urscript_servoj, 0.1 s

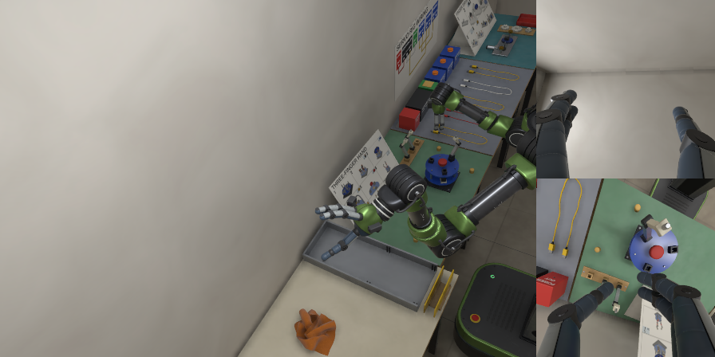R joints 1 13 100 -33 -92 -128, 560 -287 1072, -4 2 -100, -48 88 3, 32, tips 0 -25 145, 12 24 147, -12 24 146. L joints 58 57 107 -4 -107 -7, 452 813 1665, 55 83 12, -4 17 -98, 126, tips 0 75 145, 12 -74 147, -12 -74 146. Torso joints 817. Base. Camera 43 1325 2592, 50 -47 -72, -81 -56 -20
servoj([0.0216, 0.2274, 1.7388, -0.5754, -1.6065, -2.2281]) # right
rq_move(191) # right
set_thumb([0.000, -0.025, 0.145]) # right
set_index([0.012, 0.024, 0.147]) # right
set_middle([-0.012, 0.024, 0.146]) # right
servoj([1.0043, 1.0035, 1.8684, -0.0735, -1.8670, -0.1297]) # left
rq_move(0) # left
set_thumb([0.000, 0.075, 0.145]) # left
set_index([0.012, -0.074, 0.147]) # left
set_middle([-0.012, -0.074, 0.146]) # left
set_torso([0.817])
set_base([0.000, 0.000, 0.0000])

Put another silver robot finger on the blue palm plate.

servoj([0.0562, 0.3789, 1.4561, -0.5299, -1.4186, -2.2680]) # right
rq_move(190) # right
set_thumb([0.000, -0.026, 0.145]) # right
set_middle([-0.012, 0.023, 0.146]) # right
servoj([1.0074, 1.0034, 1.8703, -0.0708, -1.8680, -0.1295]) # left
set_middle([-0.012, -0.075, 0.146]) # left
set_base([0.000, 0.000, -0.0001])
